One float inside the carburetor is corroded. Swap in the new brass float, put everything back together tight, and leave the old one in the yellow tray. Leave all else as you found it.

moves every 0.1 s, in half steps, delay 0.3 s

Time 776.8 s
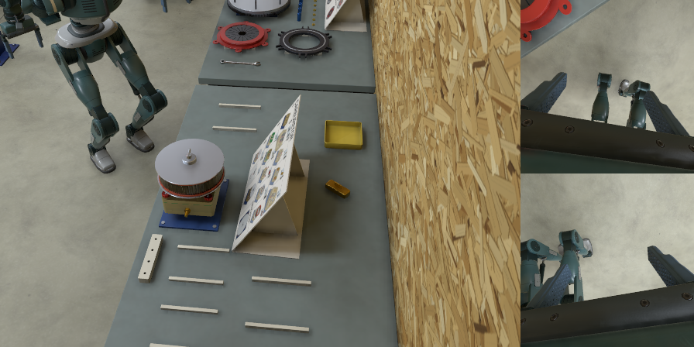C543 R267767708500600498424499435110e202722741 L409757771504600501427504432110e426732840

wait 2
B501498501
B502497501
B503495502
B504494503
B504492504
B505491504
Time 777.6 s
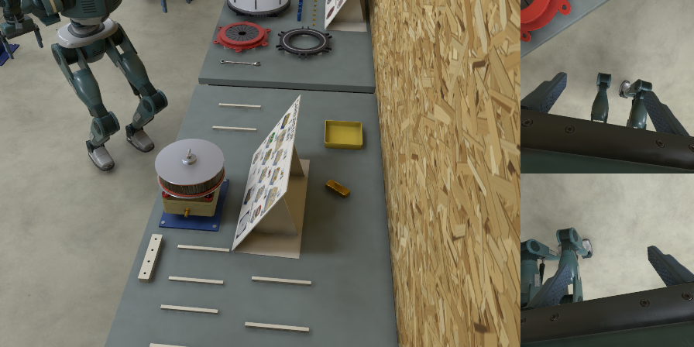C543 R267767707500600498424499435110e202722740 L409757770504600501427504432110e426732839

B506489504
B507488505
B508487506
B509485507
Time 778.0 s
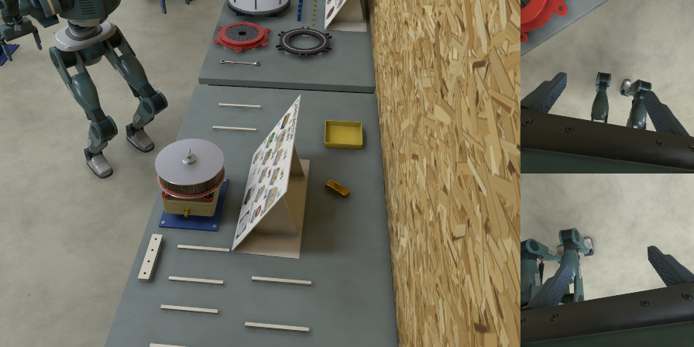C543 R267767702500600498425499434110e201722735 L408756768504600501428504431110e424732837

B510484507
B511482507
B511481508
B512480509
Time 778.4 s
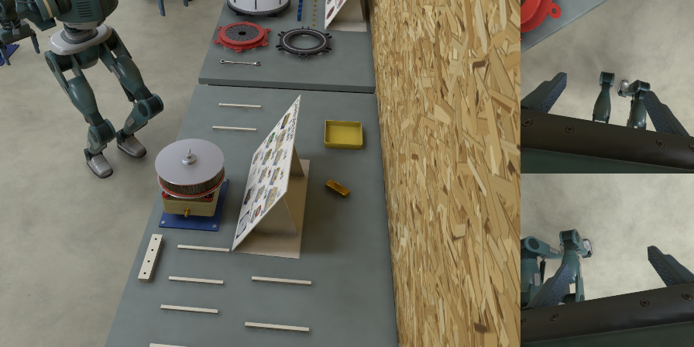C543 R268767695500600498426499432110e201722727 L407757763504600501429504429110e422732833

B513478510
B514477510
B514476510
B515475511
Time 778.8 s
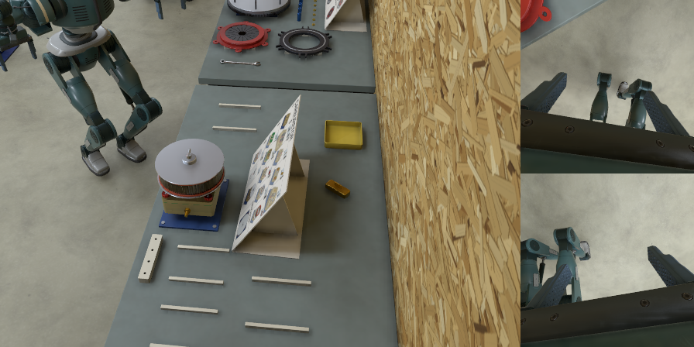C543 R268767684500600498428499430110e201722715 L406756756504600501431504428110e419732826

B516473512
B517472512
B517471512
B518470513
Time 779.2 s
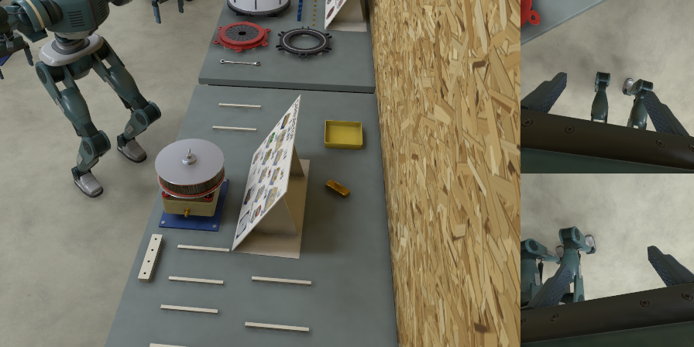C543 R269767671500600498430499428110e201722700 L405756747504600501434504425110e416732818

B518469514
B519469514
B520468514
B520467515
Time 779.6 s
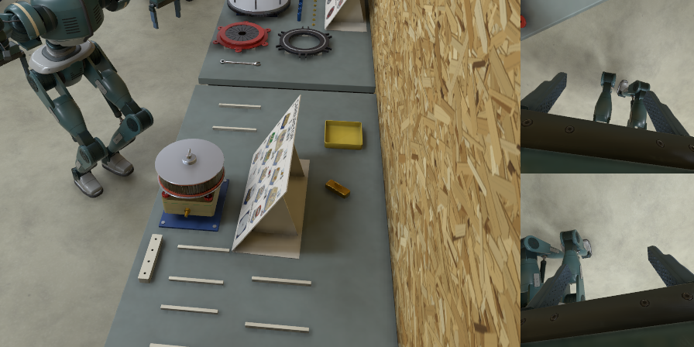C543 R271767655500600498433499425110e202722681 L403757736504600502437504423110e412732808

B520466515
B521465515
B522464515
B522463516
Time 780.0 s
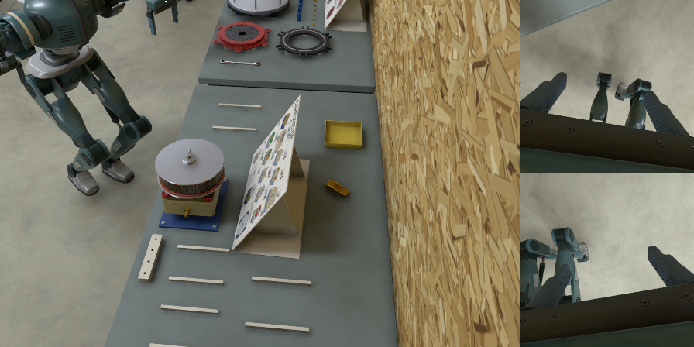C543 R275767637500600498437499422110e204722661 L403757725504600502440504420110e408732797

B522463516
B522463517
B523463517
B524462517
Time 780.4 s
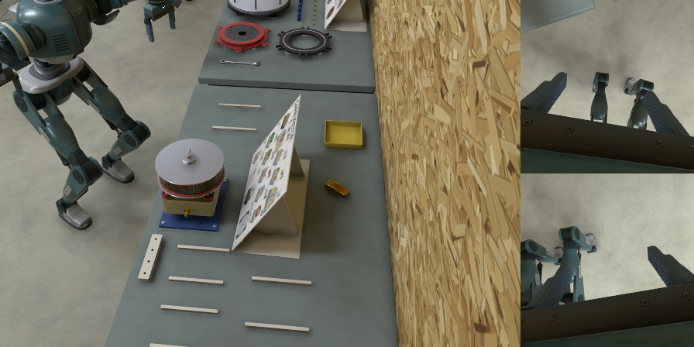C543 R279767618500600498441499420110e207722638 L402757711504600502444504417110e404732784

B524461517
B523461517
B523460517
B524460517
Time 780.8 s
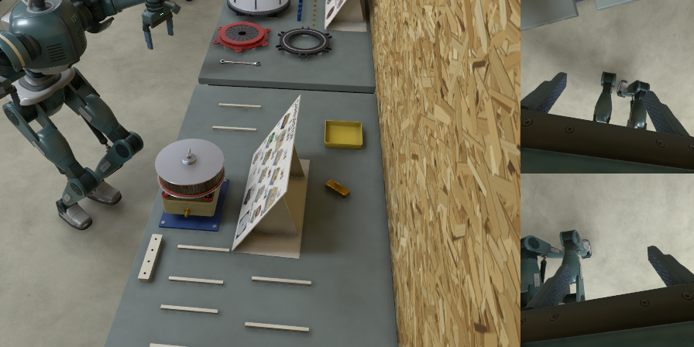C543 R284767598500600498445499417110e212722615 L403757698504600502449504414110e401732771

B524460517
B524460518
B524460518
B525460517
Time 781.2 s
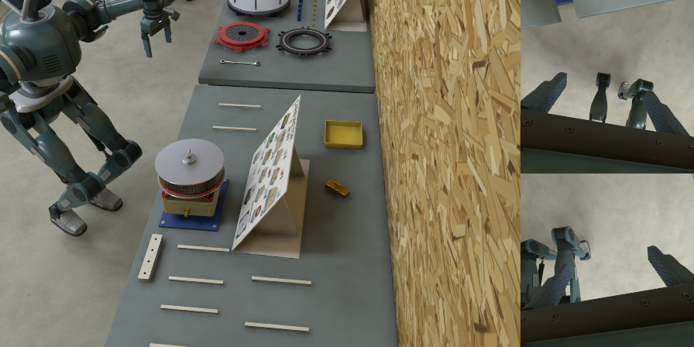C543 R291767578500600498449499414110e217722591 L404757684503600502453504412110e398732756

B524460517
B524460518
B524461518
B524461517
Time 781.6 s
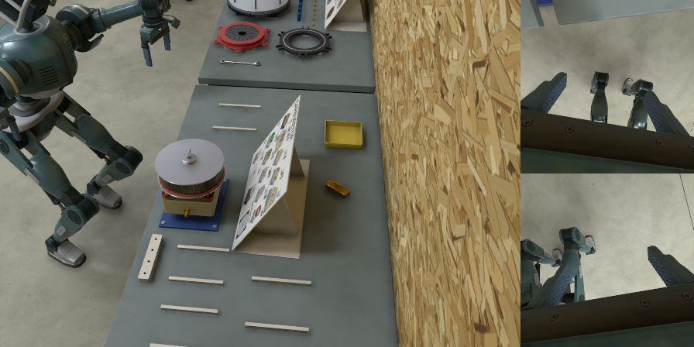C543 R299767557501600498454499411110e225722566 L406757669503600502458504409110e396732741

B524461517
B523461517
B523462517
B523462516
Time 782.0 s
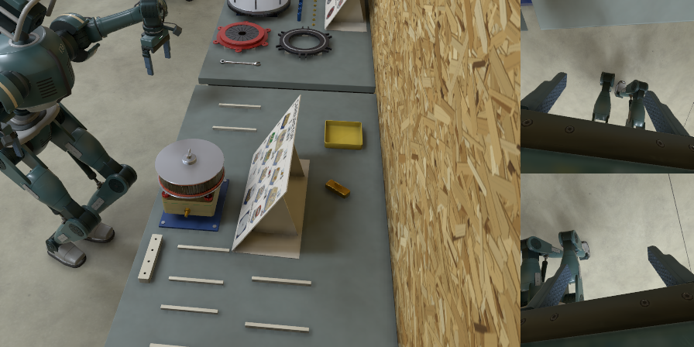C543 R308767538501600498459499409110e233722542 L409757655503600503463504407110e395732727

B523463516
B522464516
B521464516
B521464516
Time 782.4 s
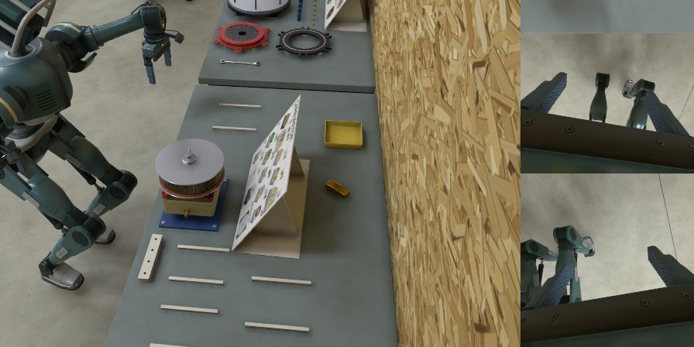C543 R317767519501600498464499407110e243722520 L412757642503600503468504405110e395732712

B521465515
B521466515
B520467514
B519468514
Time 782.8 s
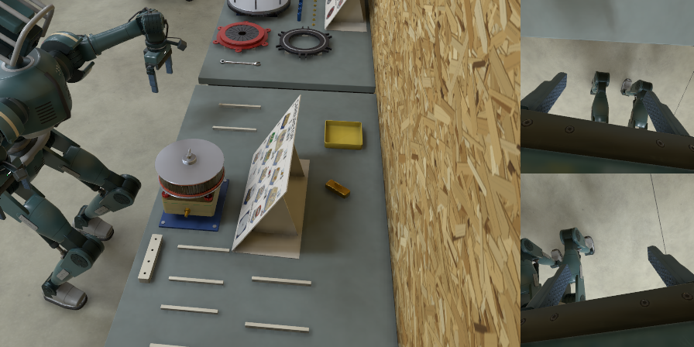C543 R327767502501600498469499405110e253722499 L416756629503600503473504404110e395732699

B519468514
B518469513
B517471513
B517472512
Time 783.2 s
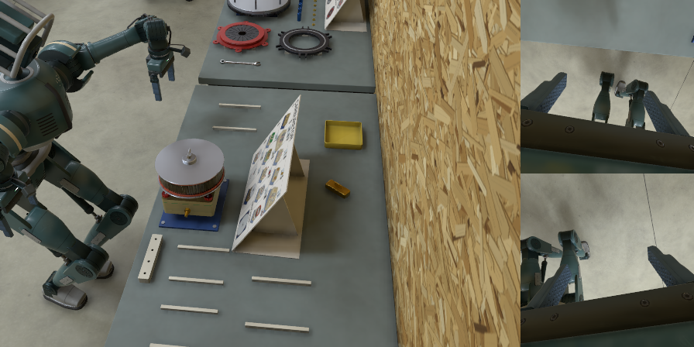C543 R337767487501600498473499404110e263722481 L420757618503600503477504403110e396732687

B517473512
B516474512
B515475511
B514476510
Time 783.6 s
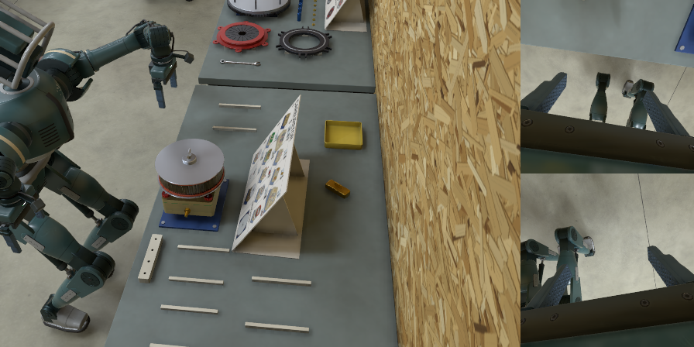C543 R346767474501600498477499403110e273722464 L424757609503600503481504402110e397732676

B513477510
B513478509
B512480509
B511482508
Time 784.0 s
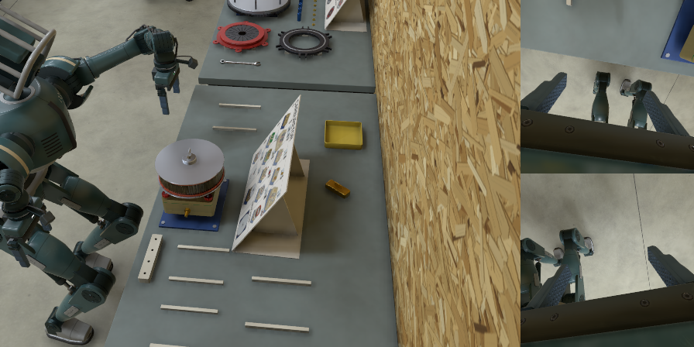C543 R355767464501600499480499402110e281722451 L428757600502600503484504401110e399732666

B510483508
B509484507
B509485506
B508487505
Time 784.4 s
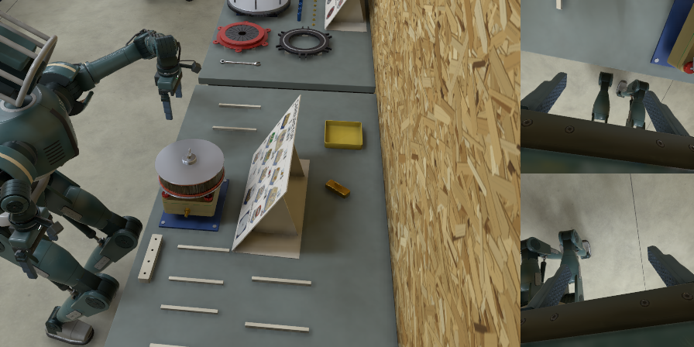C543 R361767455501600499483499402110e289722441 L431757594502600503487504401110e400732659

B507488505
B506490505
B505491504
B504493503
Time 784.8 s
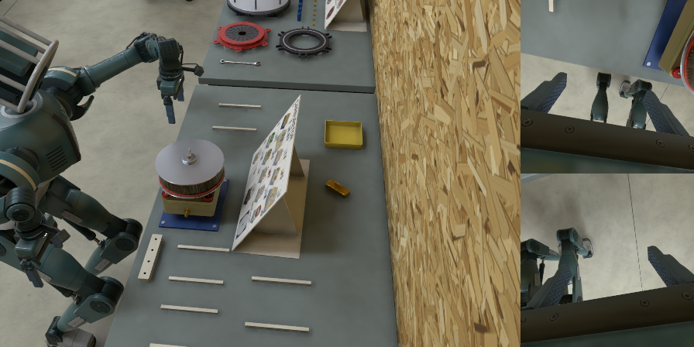C543 R366767450501600499484499401110e294722433 L433757589502600503489504401110e401732654

B503494502
B503496502
B502497501
hold
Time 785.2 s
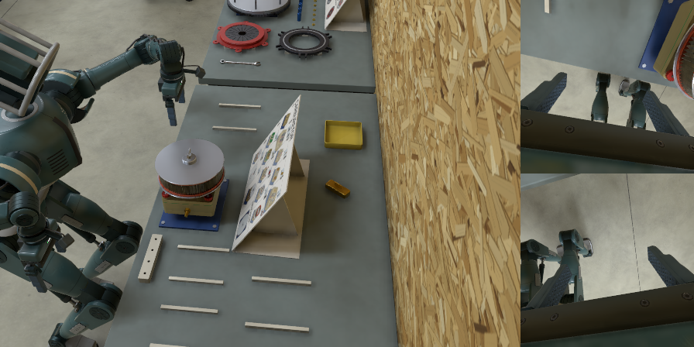C543 R369767446501600499486499401110e298722428 L434757587502600503490504401110e402732650

hold
hold
hold
hold
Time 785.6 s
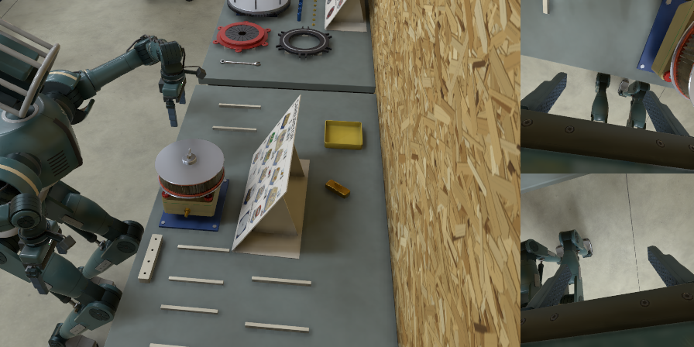C543 R370767445501600499486499401110e299722427 L435757586502600503490504401110e402732649

R500498500 L500498500
R500490500e500490500 L500490500e500490500
R500476500e500474500 L500476500e500474500
R500462500e500462500 L500462500e500462500
R500452500e502458500 L500452500e500456498
R500450500e502460500 L500450500e500456498
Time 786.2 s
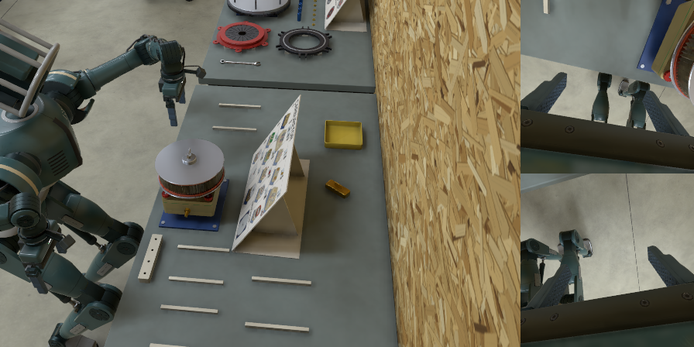C543 R370766445501600499486499401110e299721427 L435756586502600503490504401110e402731649

R500456500e502462500 L500456500e500458498
R500466500e500464500 L500464500e500464500
R500466500e500464500 L500464500e500464500
R500462500e500464500 L500462500e500464500
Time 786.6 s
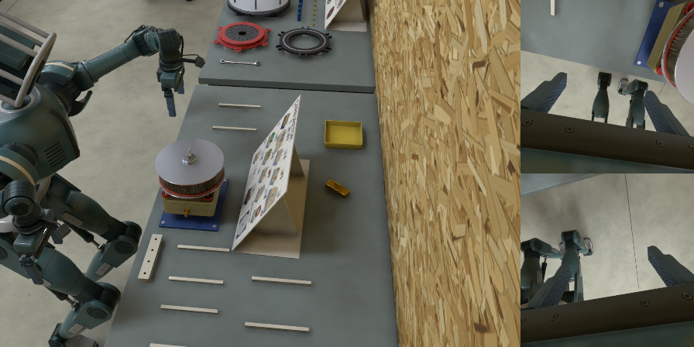C543 R370756445501600499486499401110e299713427 L435746586502600503490504401110e402721649

R500464500e500464500 L500464500e500464500
R500466500e500464500 L500466500e500466500
R500466500e500464500 L500468500e500466500
R500464500e500464500 L500464500e500464500
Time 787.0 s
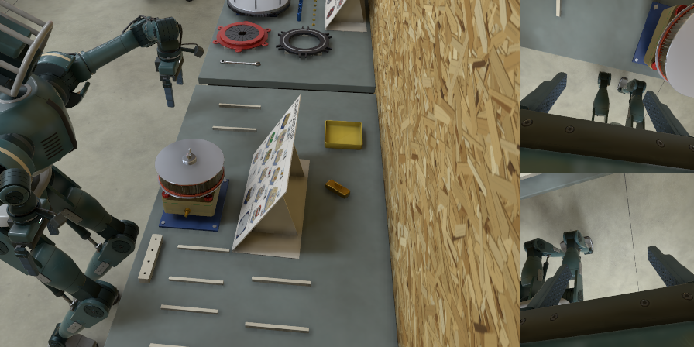C543 R370748445501600499486499401110e299705427 L435737586502600503490504401110e402713649

R500464500e500464500 L500464500e500464500
R500466500e500464500 L500468500e500466502
R500476500e498462500 L500478500e500470504
L500488500
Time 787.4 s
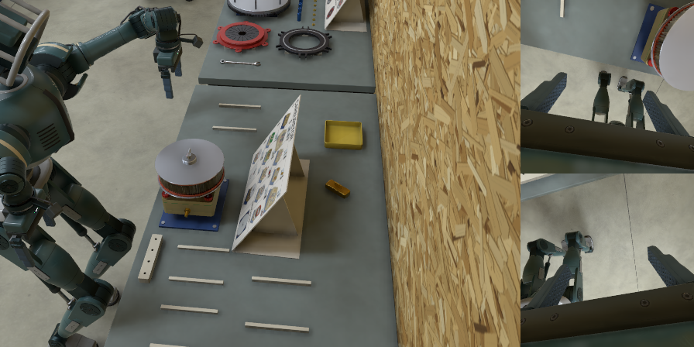C543 R370740445501600499486499401110e299697427 L435729586502600503490504401110e402705649

R500498500
hold
hold
hold
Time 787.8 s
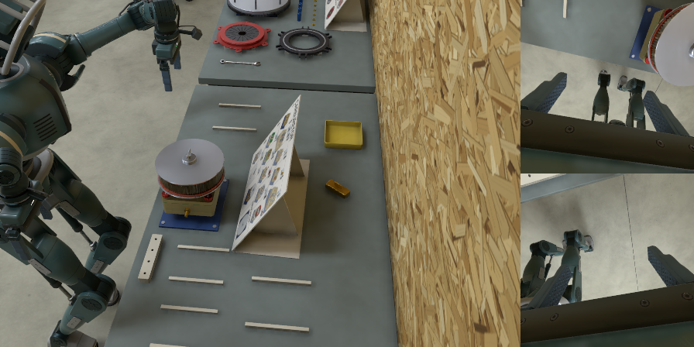C543 R370735445501600499486499401110e299689427 L435724586502600503490504401110e402699649

hold
L500500500 B508500500
B523500500
B538500500
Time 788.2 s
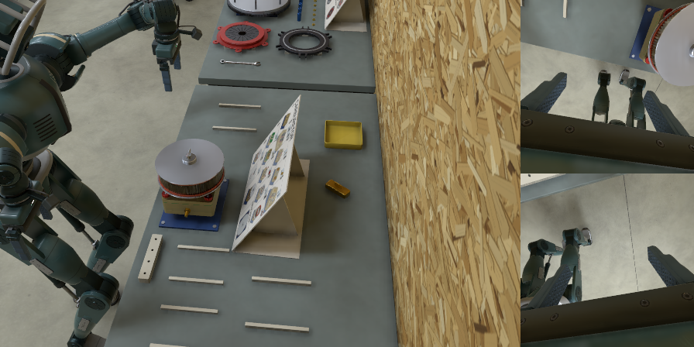C543 R370735445501600499486499401110e299690427 L435724586502600503490504401110e402699649

B546500500
B546500500
B537500500
B522500500
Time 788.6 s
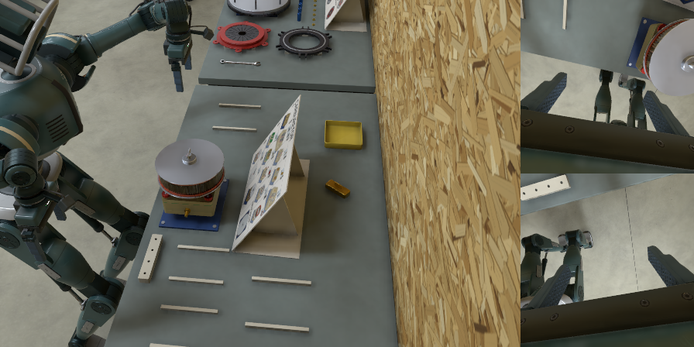C543 R381735444501600499486499401110e308690426 L446724585502600503490504401110e411699648

hold
hold
hold
hold
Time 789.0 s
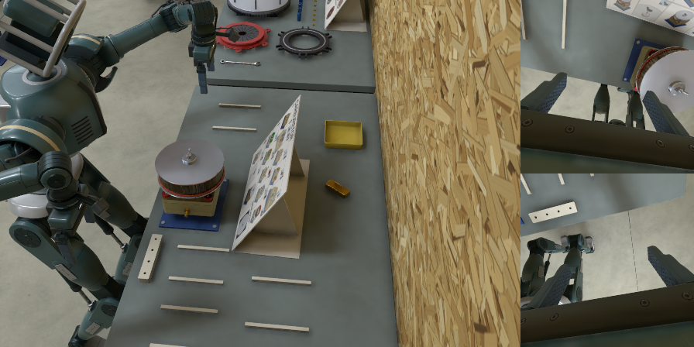C543 R396735443501600499486499401110e324690424 L461724584502600503490504401110e428699647

hold
hold
hold
E498506
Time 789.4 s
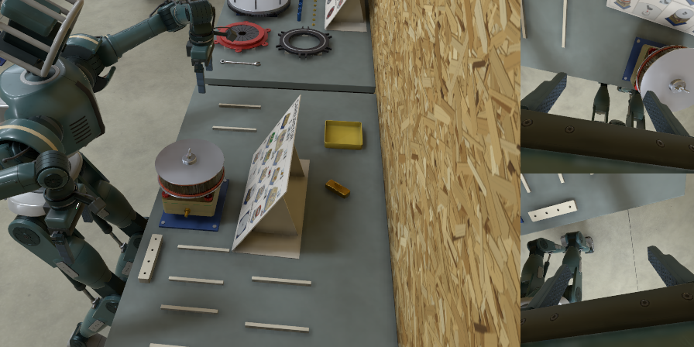C543 R395735443501600499486499401110e323690425 L459724584502600503490504401110e427699647

E492526
E485549
E482560
E486548
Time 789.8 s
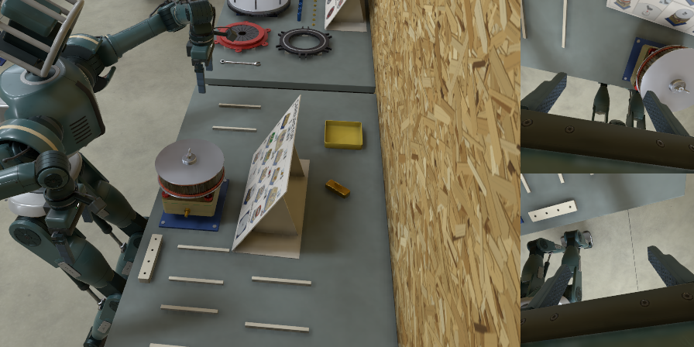C543 R395735443501600499486499401110e324690425 L460724584502600503490504401110e427699647

hold
hold
hold
hold
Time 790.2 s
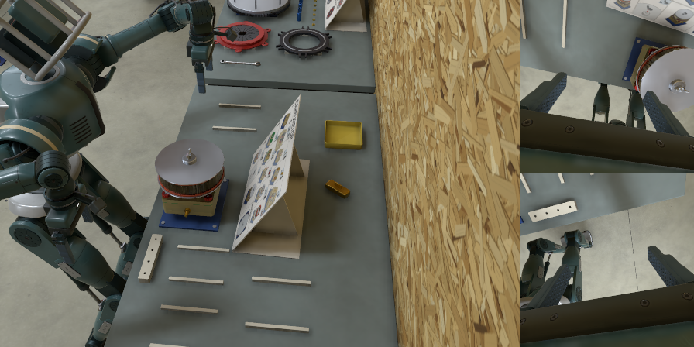C543 R395735443501600499486499401110e324690425 L460724584502600503490504401110e427699647

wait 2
R502500502500504500500
R503500506500510500500
R505500514500516500500
R510502517500524500496
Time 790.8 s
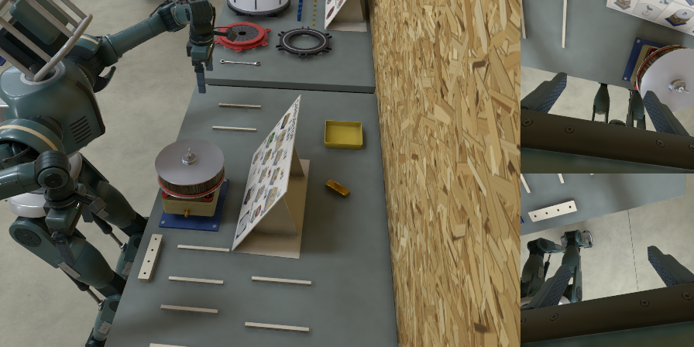C543 R395735443501600499486499401110e324690425 L460724584502600503490504401110e427699647

R512502521500532500500
R512500525500536500500
R515500527500536500500
R515502527500536500496
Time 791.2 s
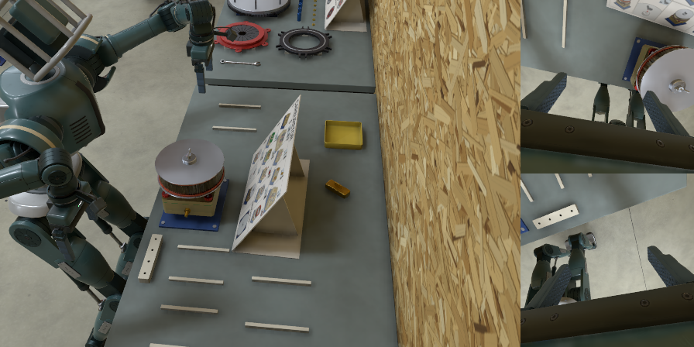C543 R396735445501600498473499404106e326689424 L459724584502600503490504401110e427699647

R512504525502536500500e518478504
R512502525502538500500
R513500527500538498500
R515502527500536498496
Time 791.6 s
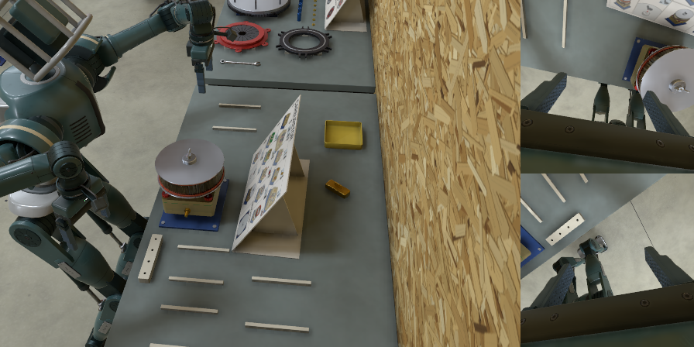C543 R399735451500600498448498415102e331687423 L460724584502600504490504401110e427699647

R514502525500536500500
R514500525500536500500
R514500525500536500500e516462521
R512502525502538500496
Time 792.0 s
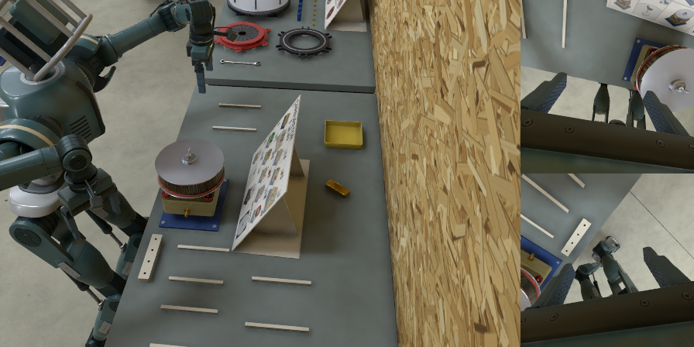C543 R402735457500600498426499433098e335681425 L460724584502600504490504401110e427699647

R512500525502538500500
R514500525500536498500
R514502525500536498500
R514502525500536500496
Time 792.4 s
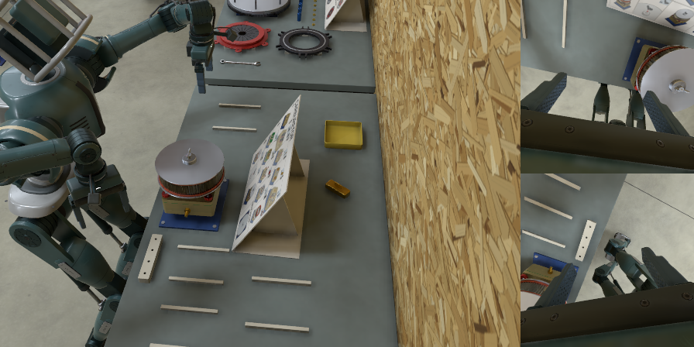C543 R405736463499600498410498457094e339673429 L460724584502600503490504401110e427700647

R512500525502536500500
R512500525502536500500e522476518
R512502525500536500500e526490503
R514502525500536500496e528494501
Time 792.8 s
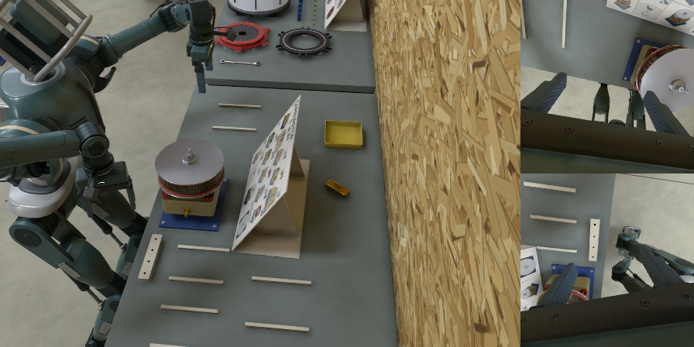C543 R409736469499600498401498484090e344665434 L460724584502600503490504401110e427699647

R514502525500536500500e528498501
R515500527500538498500e528502499
R514500525502538498500e526498502
R514502523502536500496e528498501
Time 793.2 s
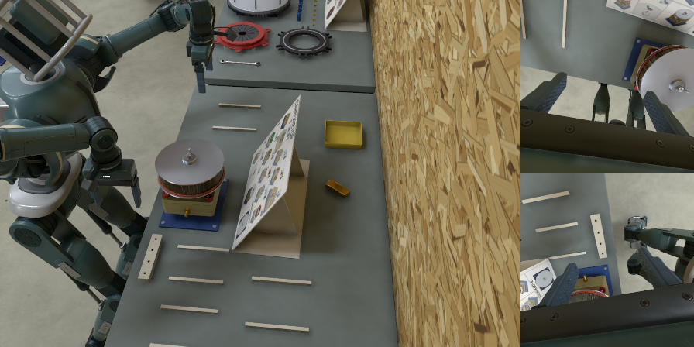C543 R412736474498600499401498512086e350661437 L460724584502600504490504401110e427699647

R512502525500536500500e532506499
R513502527500536500500e532506499
R514502525500536500500e529500505
R514502525500538500496e529500505
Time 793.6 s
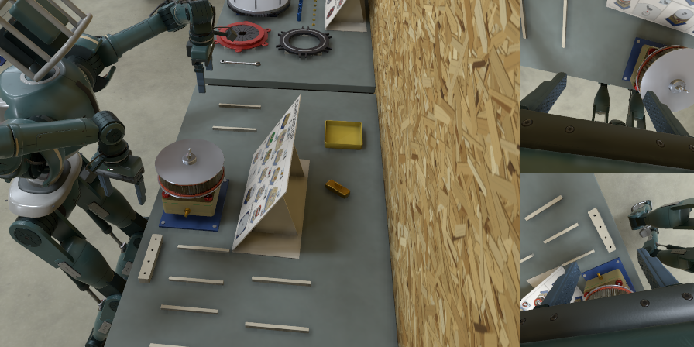C543 R415736480498600499408499540082e356661437 L459724584502600503490504401110e427699647

R515500527500538500500e530506499
R514500525502536500500e532508497
R512502525502536500500e532510497
R512502525500538500497e529502505
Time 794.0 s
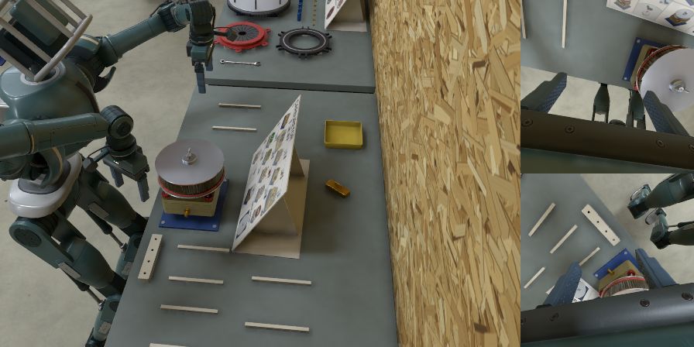C543 R419737485498600499423499564078e363661438 L459724584502600503490504401110e427699647

R512502525500538500507e529502509
R515502527500536500500e531506505
R514502525500536500500e534512503
R514502525500536498496e534514503
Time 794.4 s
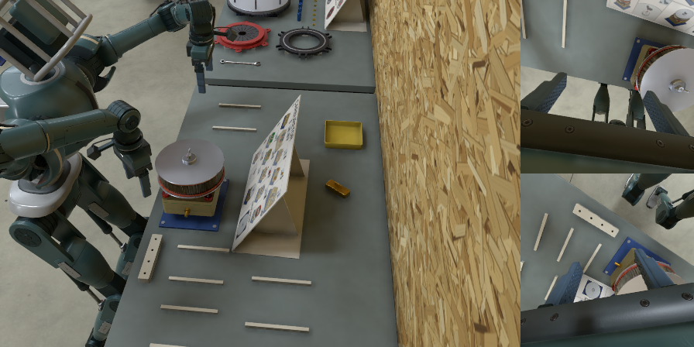C543 R422737491498600500445499583075e370662438 L460724584502600504490504401110e427699647

R512502525500536498500e532514503
R512500525500536500500e529506509
R512500525500538500500e529506511
R513502527500538500496e533512509
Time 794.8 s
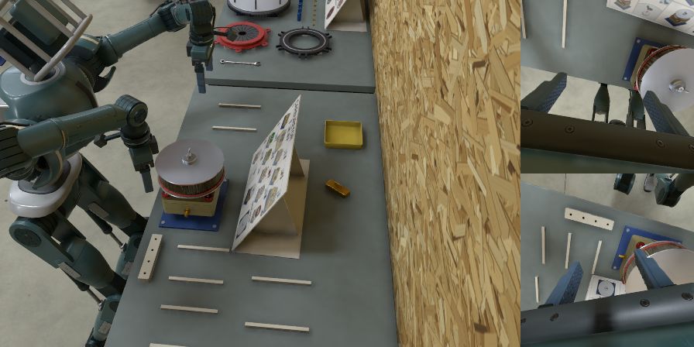C543 R425737496498600501470499595071e378664440 L460724584502600504490504401110e427699647

R515502527502536500500e535516507
R516502525502536500500e531510511
R514502525500538500500e529508513
R513502527500538500496e528508515
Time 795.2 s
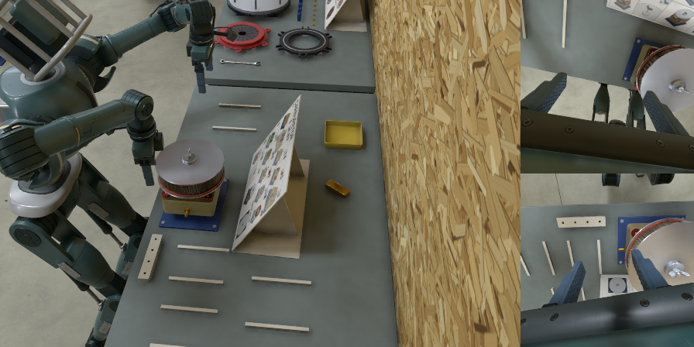C543 R428738502499600501498499600067e385666442 L460724584502600503490504401110e427699647

R512502525500536500500e527510513
R514500525500536500500e524506516
R514500525500536500500
R512502525500536500496e522504518
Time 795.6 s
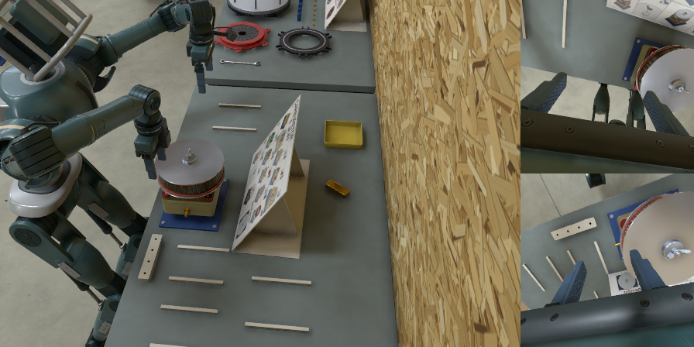C543 R431738507499600501527499596063e391668445 L460724584502600504490504401110e427699647

R512502525500538500500e537530505
R514502525500536500500e550556497
R512502525500532500500e560584494
R510502519502528500500e556594495
